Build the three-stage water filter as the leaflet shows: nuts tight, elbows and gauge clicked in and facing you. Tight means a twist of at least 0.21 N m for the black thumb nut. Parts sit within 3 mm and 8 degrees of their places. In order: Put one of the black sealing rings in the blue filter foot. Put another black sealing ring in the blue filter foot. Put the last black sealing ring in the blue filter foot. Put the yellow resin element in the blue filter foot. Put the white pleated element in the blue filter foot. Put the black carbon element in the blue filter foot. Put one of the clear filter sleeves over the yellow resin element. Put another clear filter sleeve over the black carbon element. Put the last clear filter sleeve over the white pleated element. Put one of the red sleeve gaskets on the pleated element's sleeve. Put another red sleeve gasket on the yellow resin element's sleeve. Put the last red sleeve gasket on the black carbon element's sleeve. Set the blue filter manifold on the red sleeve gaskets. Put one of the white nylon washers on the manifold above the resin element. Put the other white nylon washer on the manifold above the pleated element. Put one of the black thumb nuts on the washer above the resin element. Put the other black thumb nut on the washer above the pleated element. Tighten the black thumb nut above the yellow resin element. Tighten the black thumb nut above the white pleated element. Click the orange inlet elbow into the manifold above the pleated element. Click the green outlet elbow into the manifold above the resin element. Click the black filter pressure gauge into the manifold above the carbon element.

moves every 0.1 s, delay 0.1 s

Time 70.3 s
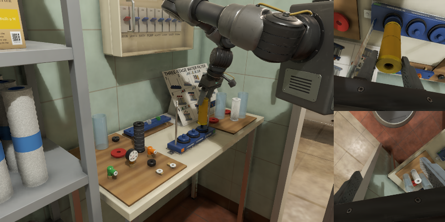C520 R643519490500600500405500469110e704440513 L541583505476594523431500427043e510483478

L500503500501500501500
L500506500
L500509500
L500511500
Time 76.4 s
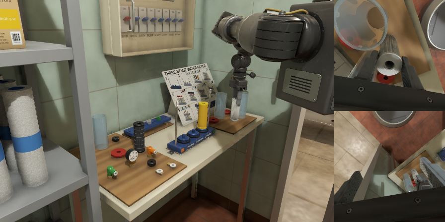C520 R643519491500600500405500469110e704441513 L592597549500600500512500401042e560503502

L486479486
L475482474
L468487463
L465488457
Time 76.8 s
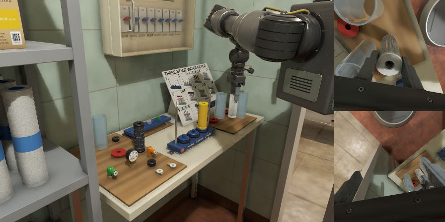C520 R644519491500600500405500469110e704441513 L584589540500600501512501401042e545496499

L466490452
L469489450
L474489449
L476489448
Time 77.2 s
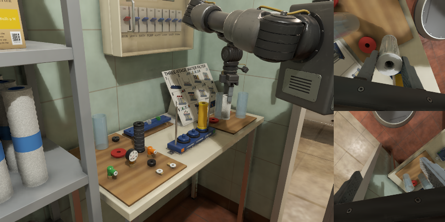C520 R643519490500600500405500469110e704441513 L571585521500600501512501401042e524491490

L475489447
L473490449
L468491452e462490467
L462493456e461492462
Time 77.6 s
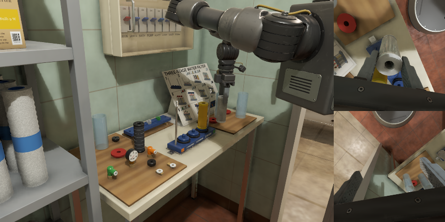C520 R643519490500600500405500469110e704441513 L559581500500600501512501401042e508487478

L457495462e459496457
L452497466e460500452
L448498471
L447500474
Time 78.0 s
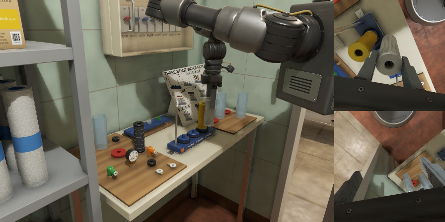C520 R643519490500600500405500469110e704441513 L540579486500600500512500401042e491487459

L447502478
L449505480
L463509486
L477512492e492507481
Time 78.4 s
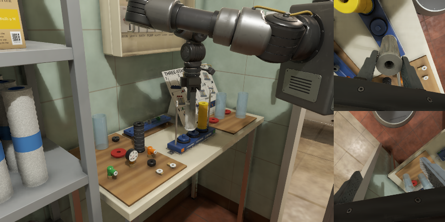C520 R643519490500600500405500469110e704441513 L521581479501600500512500401042e480492439

L490509497
hold
hold
hold
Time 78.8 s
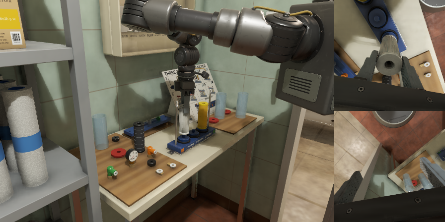C520 R644519491500600500405500469110e704441513 L518584478500600500512500401042e480493437

L500500500
L500501500
L500503500
L500505500
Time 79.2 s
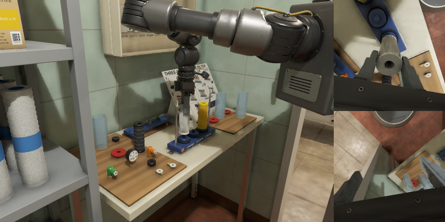C520 R643519490500600500405500469110e704441513 L518584478500600500512500401042e480493437

L500508500
L500510500
L500511500
L500509499
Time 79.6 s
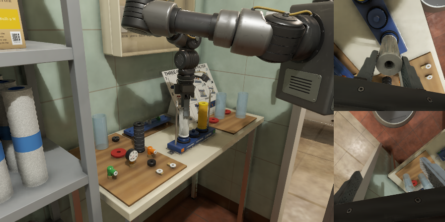C520 R643519490500600500405500469110e704441513 L518588478500600500512500401042e480495438

hold
L500501500
hold
hold
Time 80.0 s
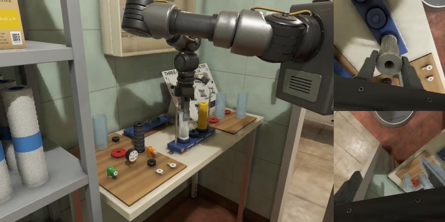C520 R643519490500600500405500469110e704441513 L518589478500600500512500401042e480496438

L500500500500500500514
hold
hold
hold
hold
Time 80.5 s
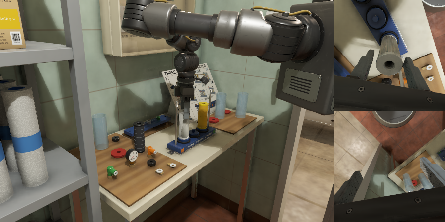C520 R643519490500600500405500469110e704441513 L518589478500600500512500401056e480496438

hold
L500499500
L500490500
L500480499
L499476496500499500500
L495478491500498500507
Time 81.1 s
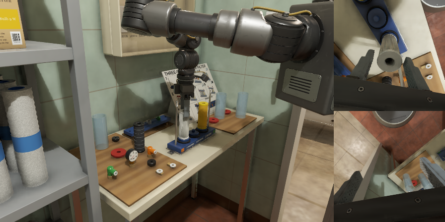C520 R643519491500600500405500469110e704441513 L518584478500600500512500401056e479493436

L483486482500497500500
L471493474500496500500
L458499475500495500500
L450501482500495500500e493509455
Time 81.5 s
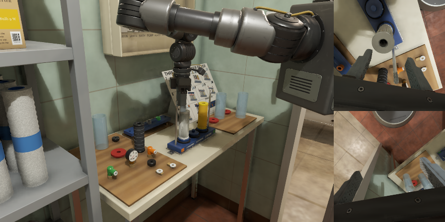C520 R644519491500600500405500469110e704441513 L510579470500600500516500401063e476495420

L446504490500495500500
L445506494500495501500
L447509495499495501500
L450511495499495501500
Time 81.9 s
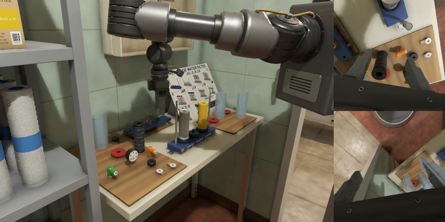C520 R643519490500600500405500469110e704441513 L488581466500600500524500403063e474499408

L459510495500496501500
L471507497500497501500
L485503499
hold
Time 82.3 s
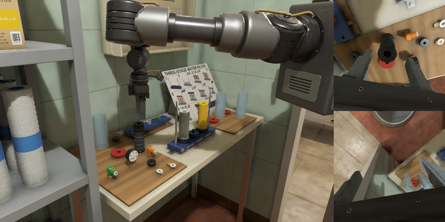C520 R643519490500600500405500469110e704441513 L473584464501600500529500404063e474501407

hold
hold
hold
L500511500
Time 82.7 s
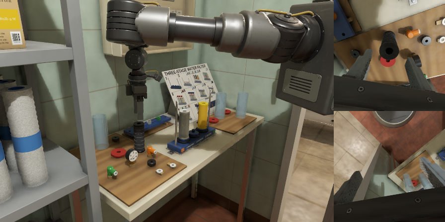C520 R643519490500600500405500469110e704441513 L473584464500600500529500404063e474501407

L500521500
L500525500
L500521500
L500519500
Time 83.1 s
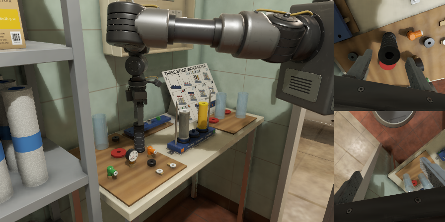C520 R643519490500600500405500469110e704441513 L472592464500600499529500404063e474503408

L500516500e500501504
L500510500
hold
hold
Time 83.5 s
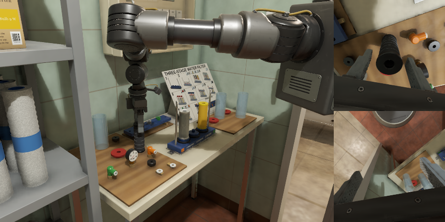C520 R643519490500600500405500469110e704441513 L472598464500600500529500404063e474504410

L501500500501500500471
hold
hold
L500499500
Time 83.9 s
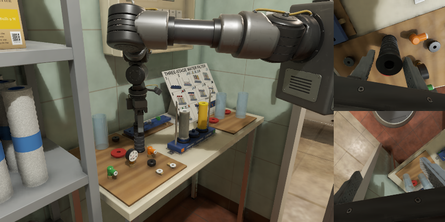C520 R643519490500600500405500469110e704441513 L473598464500600500529500404043e474504409

hold
hold
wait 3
L501489500
L505479501
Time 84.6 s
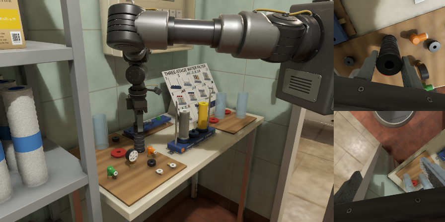C520 R643519490500600500405500469110e704441513 L473596464500600500529500404043e474504408

L518474506
L532475512
L541477519
L544480525
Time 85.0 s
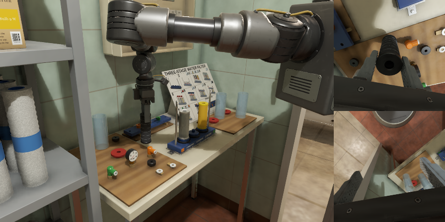C520 R643519490500600500405500469110e704441513 L483586469499600501529501404043e474500412

L544483532e505481540
L541486536
L538487539
L538488539
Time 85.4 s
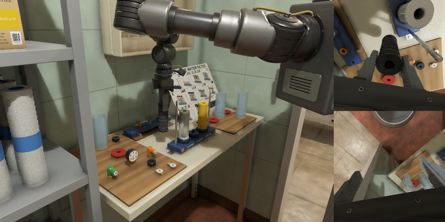C520 R643519490500600500405500469110e704440513 L500580483500600500529500404043e478493430

L542491534e517482546
L548495526e520482545
L551501512e518487537
L549507499e515497530
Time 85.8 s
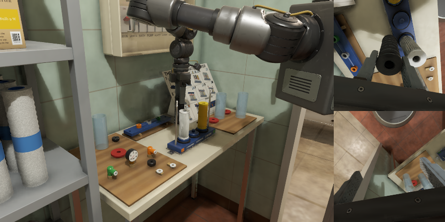C520 R643519491500600500405500469110e704440513 L519579493499600500529500404043e485487448

L536512493
L521514494
L509510497
hold
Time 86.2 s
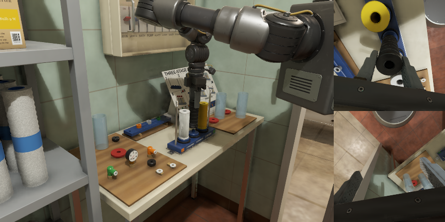C520 R643519490500600500405500469110e704440513 L530584491500600500529501404043e488489455

hold
hold
L500501500
L500503500
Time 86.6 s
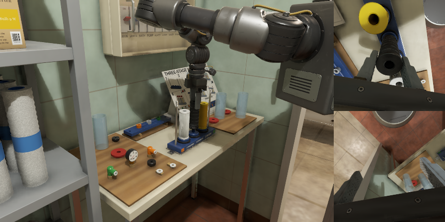C520 R644519490500600500405500469110e704440513 L530584491500600501529501404043e488489455

L500507500
L500510499
L500511499
L500510500
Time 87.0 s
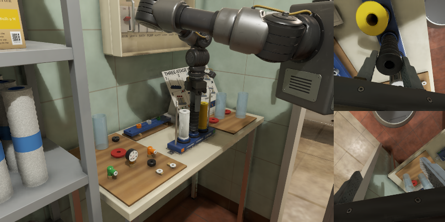C520 R643519490500600500405500469110e704440513 L530587491500600500529501404043e488492455

L501506500
hold
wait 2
L500500500500500500514
L500500500500500500513
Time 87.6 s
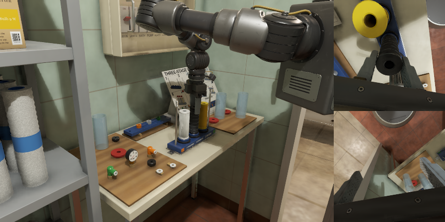C520 R643519490500600500405500469110e704440513 L530589491500600501529501404043e488493456

hold
hold
hold
hold
L500494500
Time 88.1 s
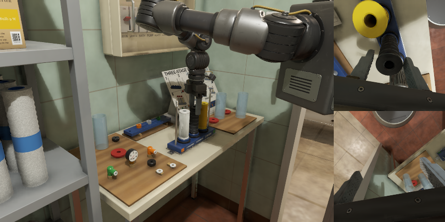C520 R643519490500600500405500469110e704440513 L530589491500600501529501404056e488493456

L500484500
L500477502
L501476506
L502480519e509483508
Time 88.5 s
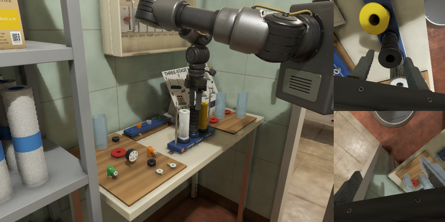C520 R643519490500600500405500469110e704440513 L530582492500600501529501404056e488488455

L504484536
L507489549500500500520
L509492555
L512495555500500500500
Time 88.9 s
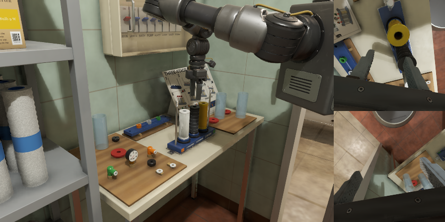C520 R643519490500600500405500469110e704441513 L532576509500600500529500404064e497484465

L516498553
L522500550
L529503547
L535505542
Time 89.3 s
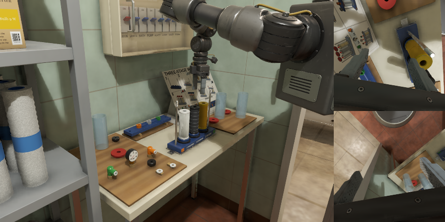C520 R643519490500600500405500469110e704440513 L541576530500600500529500404076e512485481

L540507538
L543507536
L544506535
L542505535
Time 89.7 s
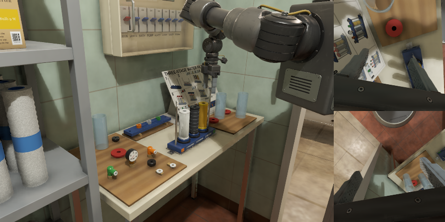C520 R643519490500600500405500469110e704440513 L558579545500600500529500404076e532489493

L541504535
L535503531500500500500
L526502523
L515501514
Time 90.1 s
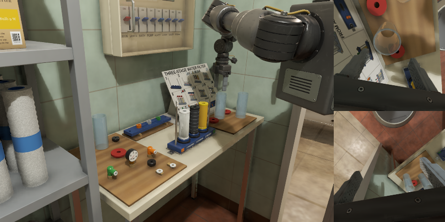C520 R644519491500600500405500469110e704441513 L573580557500600499529499404076e554494501

hold
L500500501
hold
hold
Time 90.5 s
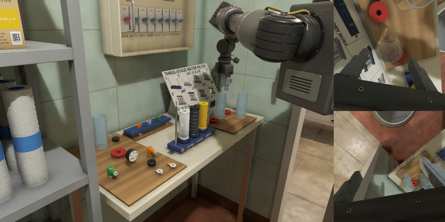C520 R643519490500600500405500469110e704441513 L574580559500600500529500404076e557495501

L500511500
L500521499
L500526499
L499523500
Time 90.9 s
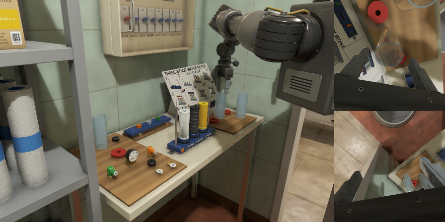C520 R644519490500600500405500469110e704441513 L574587559500600500529500404076e557499502

L500521500
L500518499
L500510500
hold
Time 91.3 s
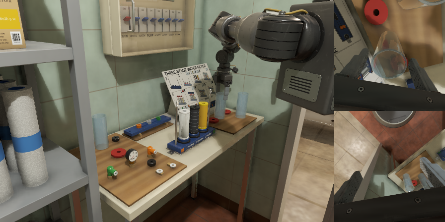C520 R644519490500600500405500469110e704441513 L574594559500600500529500404076e557504502

L500500500
L500500499500500500473
hold
hold
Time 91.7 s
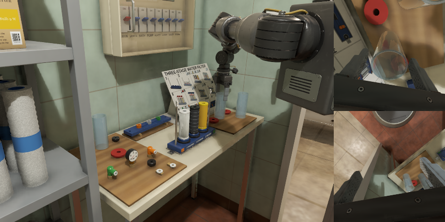C520 R643519490500600500405500469110e704441513 L574594559500600500529500404069e557504502

hold
hold
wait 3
L500489499
L499479496
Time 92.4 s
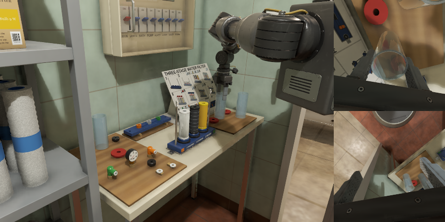C520 R643519490500600500405500469110e704441513 L574594558500600500529500404056e557503502

L494470485
L490469471
L487468462
L486470455
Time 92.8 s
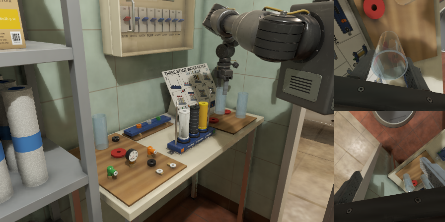C520 R644519491500600500405500469110e704441513 L572583551500600500529500404056e542492498

L487472453e457468476
L489474452e465465475
L491475452e468469474
L492475451
